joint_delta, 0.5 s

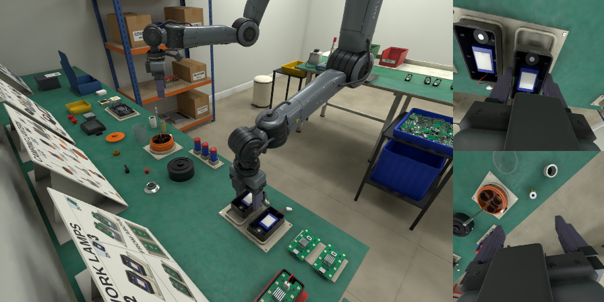R joints 18 -2 -9 78 8 -96 1, 530 -182 210, 0 0 -100, 0 -100 0, 94. L joints -13 -6 22 87 -5 -80 16, 284 330 47, -10 -7 -99, 55 -83 0, 56. Torso joints 683. Base. Camera 440 815 575, -15 -81 -57, -98 18 0

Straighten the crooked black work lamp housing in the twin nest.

L485508480512512533511496
